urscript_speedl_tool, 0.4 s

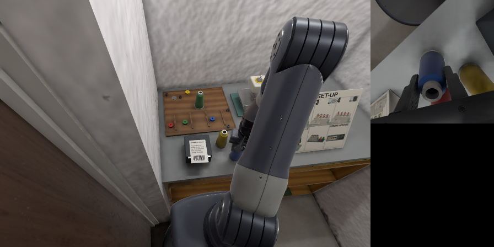R 240 729 385, 0 100 0, -96 0 29, 40. Base. Head -7 54. Camera 818, 0 81 59, 100 0 0

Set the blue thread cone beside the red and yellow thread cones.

speedl(in_tool([0.001, 0.000, 0.010, 0.00, 0.00, 0.00]), a=5)
rq_move(184)
set_base([0.000, 0.000, 0.000])
set_head([0.00, 0.00])
